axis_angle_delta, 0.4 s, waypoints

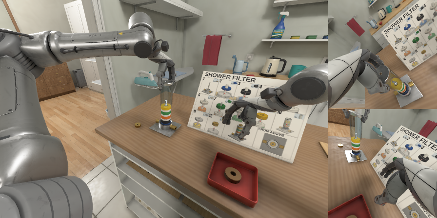R 581 67 1004, -16 20 -97, 76 64 0, 68, tips 12 9 134, 26 92 136, 7 93 136, -11 43 71. L 580 363 1111, 4 0 -100, -100 0 -4, 50, tips 13 -15 134, 26 -82 135, 7 -81 136, -11 -46 60. Head 35 28. Camera 130 55 1281, 72 51 -47, 58 -81 0

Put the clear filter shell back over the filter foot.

right position: 0.0 0.1 0.0; rotation: -0.45 0.19 -0.87 0.3; thumb: 0.0 0.0 0.0; index: 0.0 0.0 0.0; middle: 0.0 -0.1 0.0; ring: 0.0 0.0 -0.1
left position: 0.0 0.0 -1.1; rotation: -0.78 0.62 -0.09 0.3; gripper: 3.6; thumb: -0.1 -1.7 -0.2; index: -0.1 0.8 -0.1; middle: 0.0 0.8 -0.3; ring: 0.0 0.1 0.1
head: -0.2 0.0
